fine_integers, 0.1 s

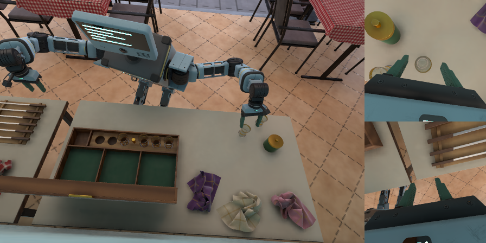R 492 -392 203, 0 0 -100, 29 -96 0, 50. L 237 710 136, 38 19 -91, 45 -89 0, 82. Base. Camera 855 486 1022, -49 -12 -86, -34 94 6
49176,-39171,20307,-31056,-4637,54,4977,23657,70978,13620,-28941,-6921,-6376,8222,0,0,0

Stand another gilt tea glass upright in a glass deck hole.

49152,-39151,20286,-31057,-4639,53,4977,23651,70977,12768,-28940,-6920,-6384,7728,-13,9,-1
